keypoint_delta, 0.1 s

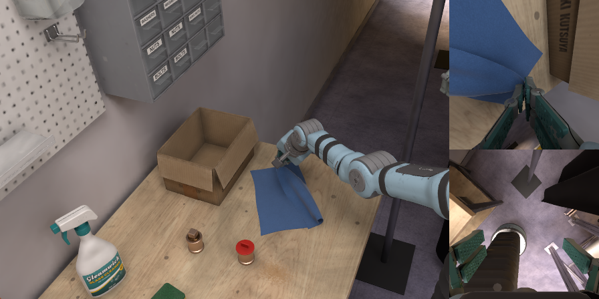R 611 729 1067, 0 100 0, 95 0 30, 120. L 82 888 1000, -26 83 50, -63 -54 56, 2. Camera 1855, -6 64 77, 99 10 0

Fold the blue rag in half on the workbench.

R500500500496500499504500501 L506509501502502498500496507
